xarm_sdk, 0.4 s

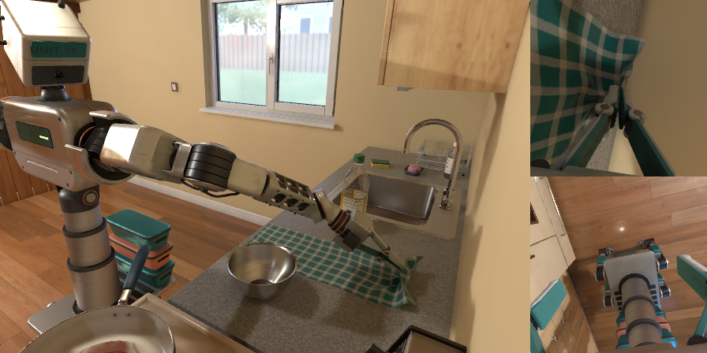R 419 17 1143, 0 0 -100, 0 -100 0, 144. L -255 1022 972, -21 82 -52, 0 54 84, 2. Camera 565 1110 1499, -79 -50 -35, -54 84 1
right.set_servo_cartesian([418.7, 17.4, 1142.9, 180.0, 0.1, -0.1])
right.set_gripper_position(849)
left.set_servo_cartesian([-254.9, 1021.7, 971.7, 121.9, -6.7, -169.8])
left.set_gripper_position(11)

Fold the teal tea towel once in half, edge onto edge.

right.set_servo_cartesian([418.4, 17.6, 1143.0, 180.0, 0.1, -0.1])
right.set_gripper_position(850)
left.set_servo_cartesian([-253.7, 934.9, 996.5, 121.5, -6.6, -169.7])
left.set_gripper_position(6)
